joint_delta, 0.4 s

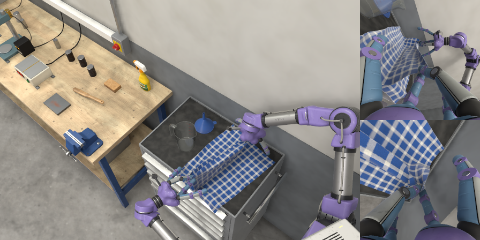R joints -22 138 107 -92 68 -64, 536 -542 144, 9 -34 -93, -30 -90 30, 0, tips 0 -9 181, 115 0 177, 2 7 182, -115 0 177. L joints 51 -14 43 -142 121 -102, 652 -161 145, -31 -95 -5, 39 -17 90, 0, tips 0 7 180, 115 0 177, -11 -2 180, -116 0 177. Camera 166 390 1640, 40 -43 -81, -80 -60 -7

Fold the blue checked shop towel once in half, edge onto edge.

R467500513497520503500t500518489i501500499m498475486r500500500 L477501468469582318501t500484490i500500500m511521488r500500500
